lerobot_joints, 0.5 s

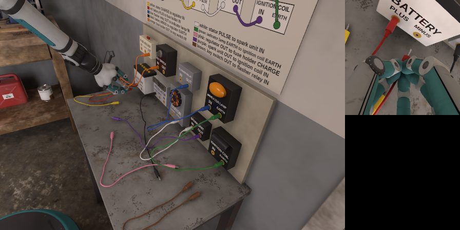R joints -9 23 118 83 -17 43, 683 26 67, 67 -18 -72, -46 -86 -21, 6, tips 0 -11 146, 8 -3 144, 7 9 146, -5 10 145, -9 -5 146. Torso joints 563. Base. Camera 216 -711 553, 59 55 -59, 71 -70 5
{"j1.pos": -8.8, "j2.pos": 23.1, "j3.pos": 117.7, "j4.pos": 82.7, "j5.pos": -16.6, "j6.pos": 43.3, "grip.pos": 4, "thumb_x.pos": 0.0, "thumb_y.pos": -11.0, "thumb_z.pos": 146.4, "index_x.pos": 8.3, "index_y.pos": -2.9, "index_z.pos": 144.5, "middle_x.pos": 6.7, "middle_y.pos": 8.6, "middle_z.pos": 146.0, "ring_x.pos": -4.8, "ring_y.pos": 10.2, "ring_z.pos": 145.3, "little_x.pos": -9.4, "little_y.pos": -4.6, "little_z.pos": 145.5, "t1.pos": 562.6, "forward.pos": 0.0, "left.pos": 0.0, "turn_left.pos": 0.0}

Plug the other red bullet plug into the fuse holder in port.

{"j1.pos": -12.5, "j2.pos": 17.7, "j3.pos": 117.0, "j4.pos": 103.0, "j5.pos": -18.8, "j6.pos": 24.6, "grip.pos": 0, "thumb_x.pos": 0.0, "thumb_y.pos": -2.3, "thumb_z.pos": 141.5, "index_x.pos": 0.5, "index_y.pos": 0.1, "index_z.pos": 139.5, "middle_x.pos": -0.3, "middle_y.pos": -0.5, "middle_z.pos": 139.4, "ring_x.pos": -0.7, "ring_y.pos": 0.3, "ring_z.pos": 139.3, "little_x.pos": 0.5, "little_y.pos": 0.2, "little_z.pos": 139.3, "t1.pos": 562.6, "forward.pos": 0.0, "left.pos": 0.0, "turn_left.pos": 0.0}
